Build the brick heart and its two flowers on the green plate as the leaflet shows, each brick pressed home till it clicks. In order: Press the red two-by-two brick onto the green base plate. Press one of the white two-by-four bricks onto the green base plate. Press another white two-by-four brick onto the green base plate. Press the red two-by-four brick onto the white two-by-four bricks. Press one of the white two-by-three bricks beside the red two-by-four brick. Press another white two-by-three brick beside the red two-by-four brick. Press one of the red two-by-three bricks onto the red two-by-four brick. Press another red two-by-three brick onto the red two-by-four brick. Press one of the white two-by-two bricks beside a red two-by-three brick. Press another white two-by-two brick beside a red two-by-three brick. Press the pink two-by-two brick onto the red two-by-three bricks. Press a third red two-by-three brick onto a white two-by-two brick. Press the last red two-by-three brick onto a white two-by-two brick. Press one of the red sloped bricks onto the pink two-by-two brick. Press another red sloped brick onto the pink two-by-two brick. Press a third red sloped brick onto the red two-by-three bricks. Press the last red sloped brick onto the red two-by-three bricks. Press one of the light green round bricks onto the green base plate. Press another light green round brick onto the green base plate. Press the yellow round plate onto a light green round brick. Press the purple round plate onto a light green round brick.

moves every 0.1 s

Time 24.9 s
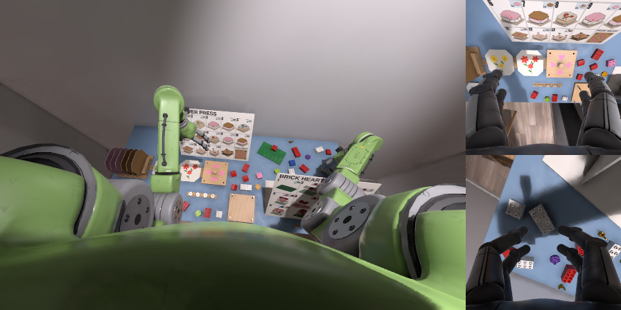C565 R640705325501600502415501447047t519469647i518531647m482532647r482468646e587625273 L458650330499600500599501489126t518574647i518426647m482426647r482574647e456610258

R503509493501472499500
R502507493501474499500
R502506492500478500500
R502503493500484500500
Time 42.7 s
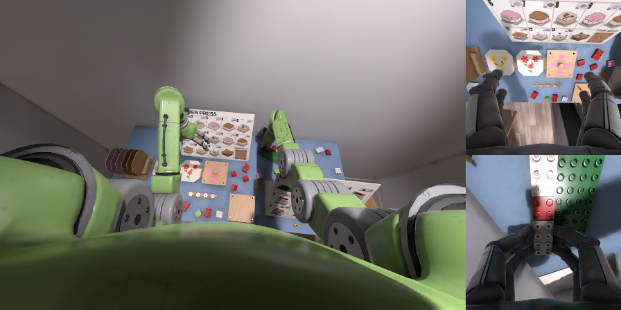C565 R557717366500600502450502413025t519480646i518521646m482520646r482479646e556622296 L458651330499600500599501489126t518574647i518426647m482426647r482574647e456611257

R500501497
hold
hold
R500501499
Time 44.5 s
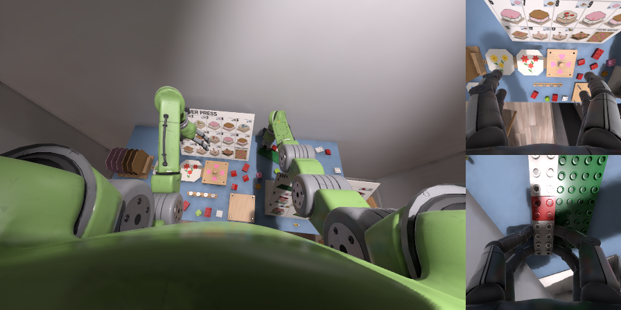C565 R557718368500600503450503413025t519480645i518521645m482520645r482479645e556620301 L458651331499600501599501489126t518574647i518426647m482426647r482574647e456611259

R500508497t500518493i500472488m500473488r500526489
R500505497t500506498i500490497m500490497r500509497
R500503497t500499500i500500501m500500501r500500501
R500501497t500499500i500501500m500501500r500499500
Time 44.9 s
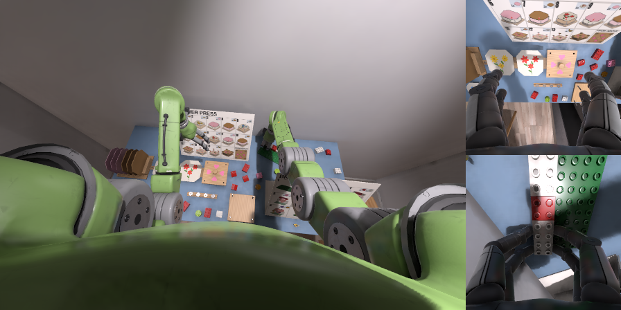C565 R557718367500600503450502413028t519478645i518522646m482522646r482477646e556621298 L458651330499600500599501489126t518574647i518426647m482426647r482574647e456611258

Rt500499500i500501500m500501500r500499500
R500499498t500499500i500502500m500502500r500499500
R500489497t500495500i500506500m500507500r500495500
R501478497t500486500i500513500m500514500r500487500
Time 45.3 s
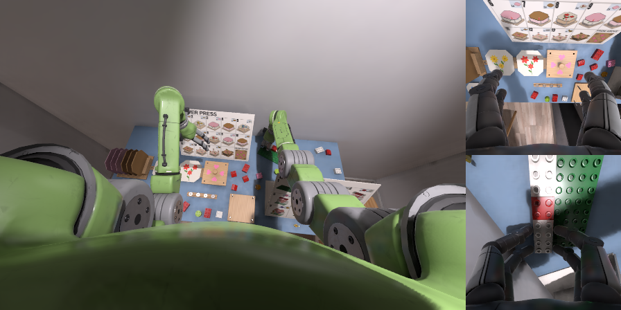C565 R557715366500600503450502413036t519474646i518526646m482526646r482474646e556623295 L458650330499600500599501489126t518574647i518426647m482426647r482574647e456611257

R502475498500503500500t500487501i500512501r500488501
R505477499500506500500m500508501
R511480498500508500500
R518483495500510500500
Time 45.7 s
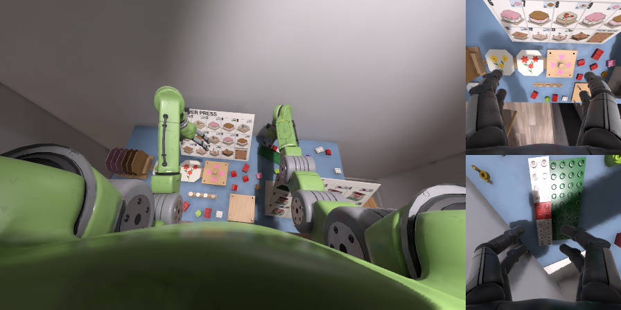C565 R560706365501600503442503419057t519463646i518536647m482537647r482464647e557624291 L458650330499600500599501489126t518574647i518426647m482426647r482574647e456611258

R527486492500513500500t499500500
R536487489499516500500
R544491486499519500500
R549495485499520500500
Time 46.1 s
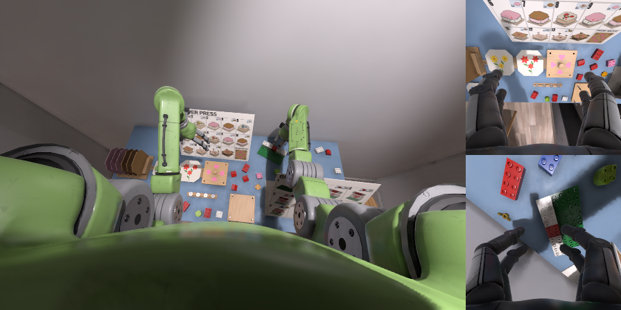C565 R577701361501600502423502436057t518463646i518537647m482537647r482464647e562626287 L458650330499600500599501489126t518574647i518426647m482426647r482574647e456611258

R551500484499521500500
R549505483499522500500
R543511485500519499500
R534514488500516499500
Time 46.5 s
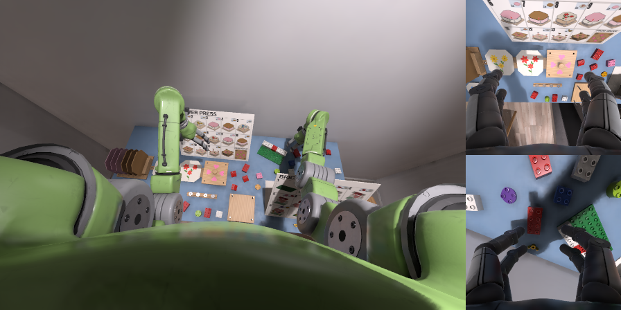C565 R597705355501600501408501462057t518463646i518537647m482537647r482463647e570626284 L458650330499600500599501489126t518574647i518426647m482426647r482574647e455611258

R522516491500512499500
R513514495500508499500
R505508497500505499500
hold
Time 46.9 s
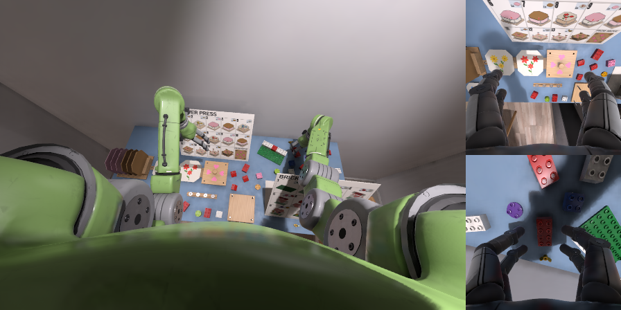C565 R602710353502600501404502473057t518463646i518537647m482537647r482463647e573626285 L458651330499600500599501489126t518574647i518426647m482426647r482574647e455611258

hold
hold
R498505502501499500500t500503500i500497500m500497500r500503500
R497511504t500505500i500495500m500495500r500505500
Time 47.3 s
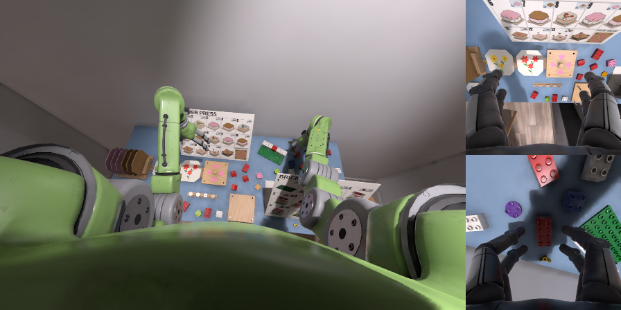C565 R602712354502600501404502472055t518465647i518535647m482535647r482465647e573626286 L458650330499600500599501489126t518574647i518426647m482426647r482574647e456611258

R497515502t500501500i500498500m500498500r500502500
R498517499t500508499i500489498m500488498r500511498
R499514498t500502500i500498500m500498500r500502500
R499509499501500500500t500506499i500492498m500492498r500508498
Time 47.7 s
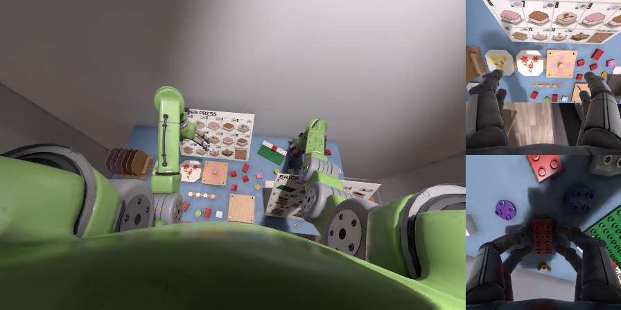C565 R601718354502600501404502472043t518470646i518529646m482528646r482471646e574625288 L458651330499600500599501489126t518574647i518426647m482426647r482574647e455611257

R499504499t500498501i500503501m500504501r500497501
hold
Rm500505501
Rt500499500i500502500m500502500r500498500
Rt500504500i500496500m500496500r500503500
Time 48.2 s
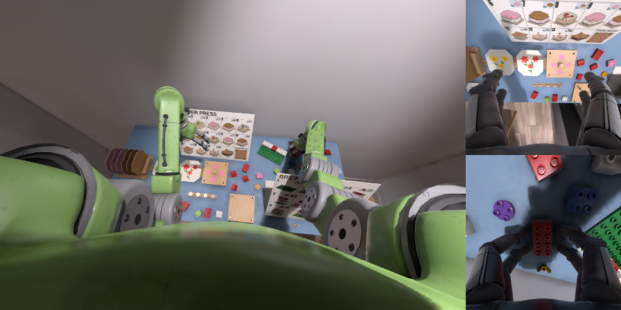C565 R601719354502600502404502472046t518468647i518531647m482532647r482469647e574625288 L458650330499600500599501489126t518574647i518426647m482426647r482574647e456611258

R500500499t500509500i500490500m500490500r500509500
R501501499t500513500i500487500m500488500r500512500
Rt500513500i500487500m500487500r500512500
Rt500502499i500498499m500498499r500502499
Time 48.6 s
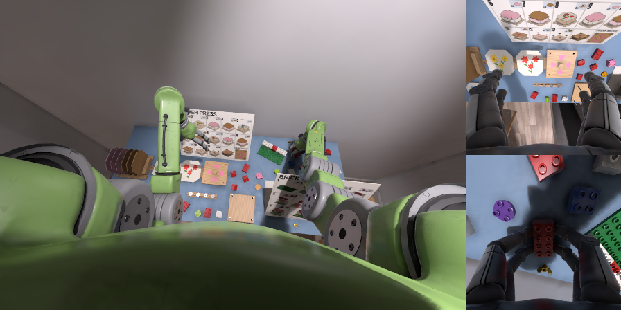C565 R601720354502600502404502472028t518479648i518523648m482522648r482478647e575625289 L458651330499600500599501489126t518574647i518426647m482426647r482574647e456611258

Rt500504498i500492497m500493497r500505498
R499498499t500508496i500487494m500488495r500511495
R499485500t500510496i500486494m500487495r500513495
R496472500500498500500i500487496m500488496r500512496
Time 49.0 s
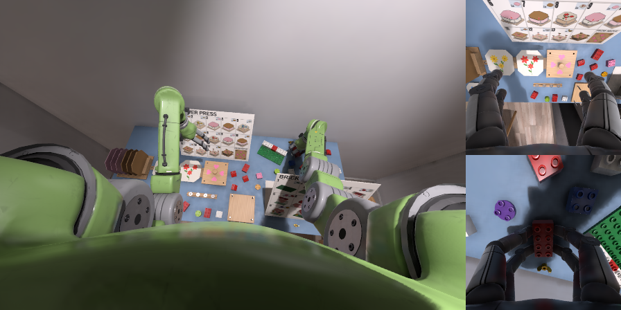C565 R601717354502600502404502472027t518479647i518521646m482521646r482478646e574626287 L458651330499600500599501489126t518574647i518426647m482426647r482574647e455611257

R482465502500487500500i500487496
R465465505500475500500t500509497
R451476508499469500500
R443490510499467500500
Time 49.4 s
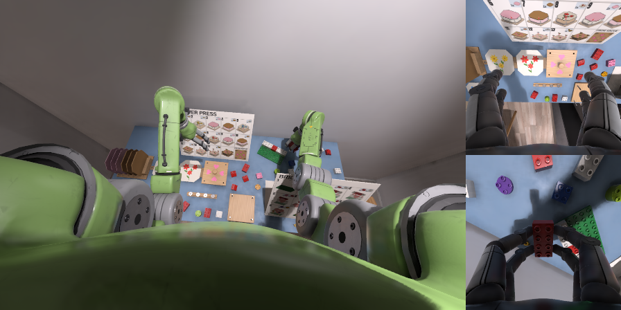C565 R588704357502600503417503444027t518479646i518522646m482521646r482478646e567627284 L458650330499600500599501489126t518574647i518426647m482426647r482574647e455611258

R445502510499469500500
R454508508500473501500
R471514504500482501500
R487517501500490501500
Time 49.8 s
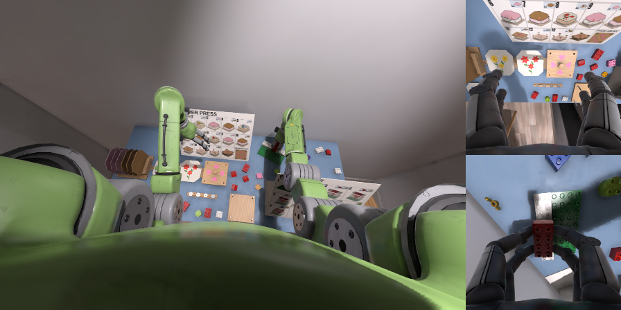C565 R569707359501600502445502417027t518479646i518522646m482521646r482478646e560627285 L458651330499600500599501489126t518574647i518426647m482426647r482574647e456611257

R496512499
R500503499501499500500
hold
hold
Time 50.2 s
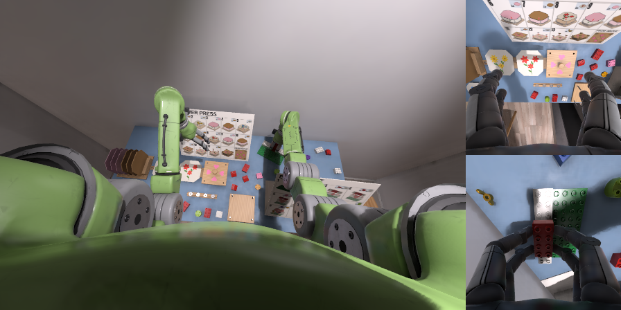C565 R568710360500600502448502414027t518479646i518522646m482521646r482478646e560627286 L458651330499600500599501489126t518574647i518426647m482426647r482574647e456611257

R499501499t500511496i500483494m500485495r500515495
R499503499500499500500t500519492i500472488m500473489r500527489
R500503499t500525488i500464482m500466483r500534483
R501502499500499500500r500534483
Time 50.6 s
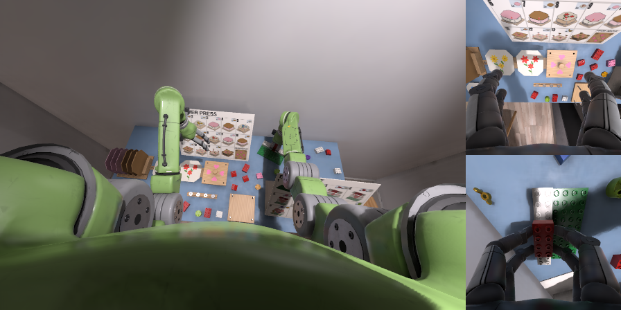C565 R568712359500600502449502414025t518480646i518521646m482521646r482479646e560627287 L458651330499600500599501489126t518574647i518426647m482426647r482574647e456611258

R500501499m500466483
R499501499
Ri500464482
R500500500
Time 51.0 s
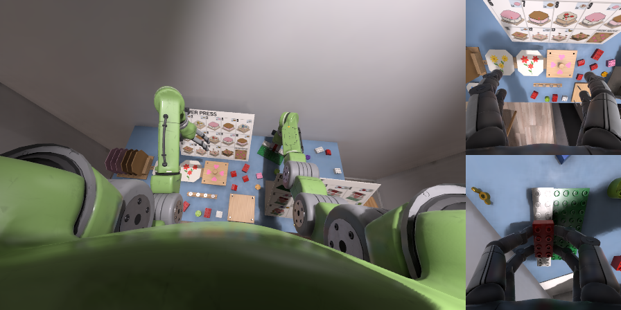C565 R568713359500600502449502414025t518480646i518521646m482521646r482480646e560627287 L458651330499600500599501489126t518574647i518426647m482426647r482574647e456611258

hold
hold
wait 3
R500501498
R500503499
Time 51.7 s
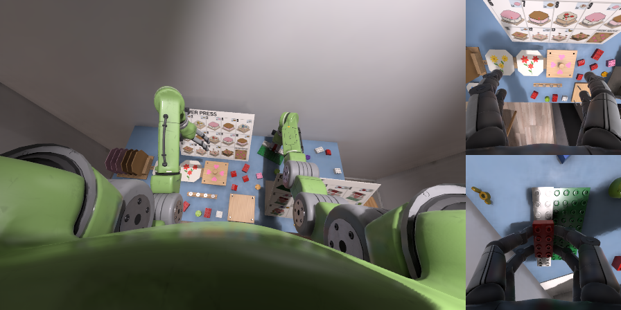C565 R568713360500600502449502414025t518480646i518521646m482521646r482480646e560627287 L458651330499600500599501489126t518574647i518426647m482426647r482574647e456611258

R500506498
R501509498
R501512497
R500514497
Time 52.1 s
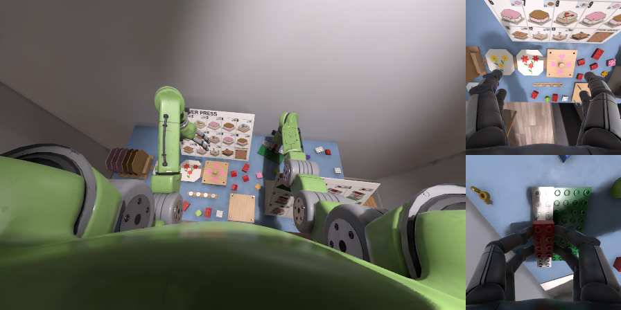C565 R569714361500600503449503414025t518480645i518521646m482521646r482480645e561627290 L458651331499600501599501489126t518574647i518426647m482426647r482574647e456611259

R500513497
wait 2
R500509497t500512495i500481493m500481493r500518493
R500507497t500499500i500499500m500499500r500501500
R500504497i500501500m500501500r500499500
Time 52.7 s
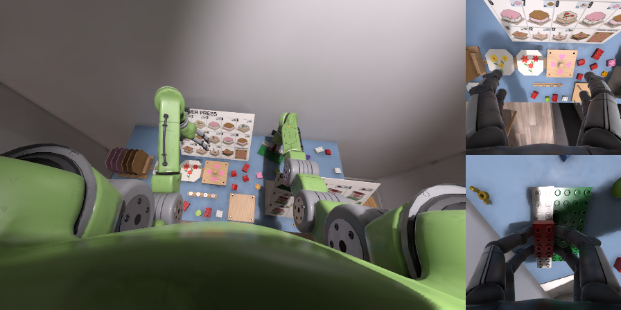C565 R568714361500600503449502414027t518479645i518522646m482522646r482479645e560627289 L458651331499600501599501489126t518574647i518426647m482426647r482574647e456611259

R500502497t500499500i500501500m500501500r500499500
Rt500499500i500501500m500501500r500499500
R500497498t500498500i500502500m500502500r500499500
R500487497t500491500i500509500m500509500r500491500
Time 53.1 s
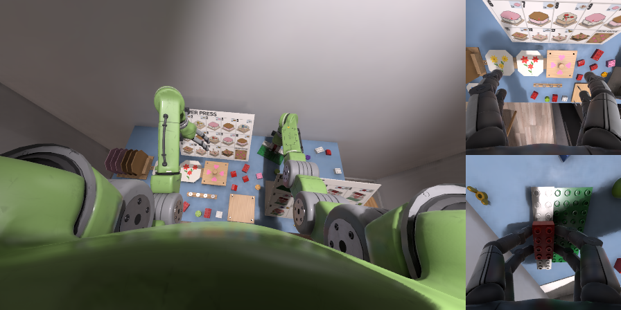C565 R568714359500600502449502414031t518477646i518524646m482524646r482477646e560627287 L458650330499600500599501489126t518574647i518426647m482426647r482574647e456611257

R500475497501499500500t500486501i500513501m500513501r500486501
R499467495500490500500t500489501r500488501e499495491
R498464492499479500500i500506500m500506500
R495466483499472500500
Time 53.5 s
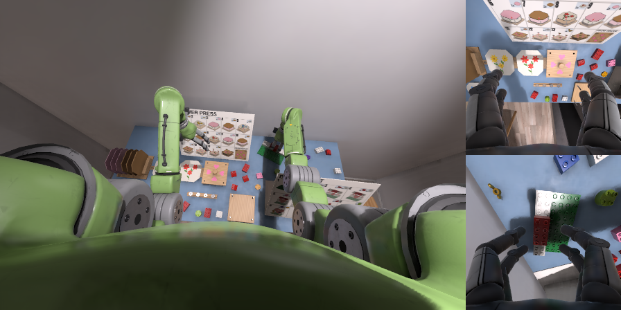C565 R568701357500600503463503407056t518464647i518536647m482536647r482464647e559627283 L458650330499600500599501489126t518574647i518426647m482426647r482574647e456611258

R493473474499470500500
R492487469499472500500
R492501469499475500500
R494510477499479500500
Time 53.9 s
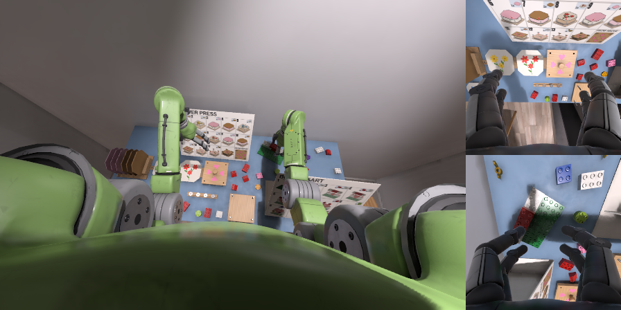C565 R565695345499600502504502400057t518464647i518537647m482537646r482463647e557629270 L458650330499600500599501489126t518574647i518426647m482426647r482574647e456611258

R497512486499485500500
R499508493499492500500
R499503498
hold
